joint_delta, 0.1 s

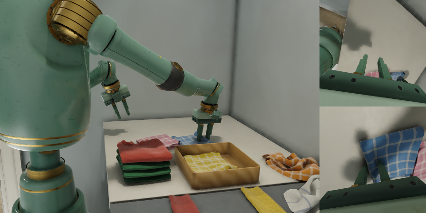R joints 62 10 -54 35 84 -94 -31, 581 -176 815, -5 12 -99, -97 23 8, 29. L joints 14 13 -43 126 54 -137 -10, 360 93 892, 35 -2 -94, 89 -30 34, 30. Torso joints 379. Base. Camera -233 -977 1222, 58 78 -24, 81 -59 1

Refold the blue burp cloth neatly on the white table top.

R494507500519501495510496 L500500500500500499500500 B500500500
